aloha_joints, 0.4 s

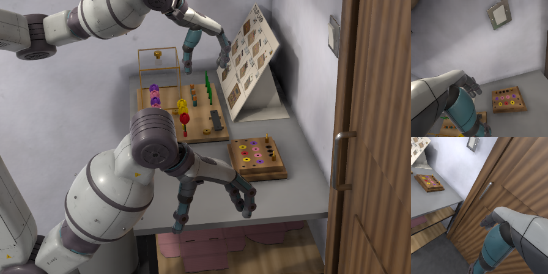R joints 20 0 31 137 15 -112 -22, 469 -377 257, 0 0 -100, 100 0 0, 119, tips 21 -13 152, 30 130 154, 6 130 155. L joints 59 39 -43 109 35 -92 47, 722 184 321, -2 0 -100, -100 -6 2, 81, tips 22 -6 153, 34 -106 155, 9 -109 154. Torso joints 554. Base. Camera 8 -1395 1068, 36 80 -49, 90 -42 -3
[1.036, 0.678, -0.747, 1.897, 0.617, -1.606, 0.825, 0.68, 0.022, -0.006, 0.153, 0.034, -0.106, 0.155, 0.009, -0.109, 0.154, 0.341, -0.003, 0.541, 2.393, 0.260, -1.956, -0.390, 1.00, 0.021, -0.013, 0.152, 0.030, 0.130, 0.154, 0.006, 0.130, 0.155, 0.554, 0.000, 0.000, 0.000]

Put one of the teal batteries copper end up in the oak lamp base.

[0.995, 0.752, -0.722, 1.796, 0.619, -1.515, 0.793, 0.42, 0.022, -0.022, 0.153, 0.034, -0.089, 0.155, 0.009, -0.091, 0.154, 0.342, -0.002, 0.540, 2.393, 0.260, -1.957, -0.389, 1.00, 0.021, -0.013, 0.152, 0.030, 0.130, 0.154, 0.006, 0.130, 0.155, 0.554, 0.000, 0.000, 0.000]
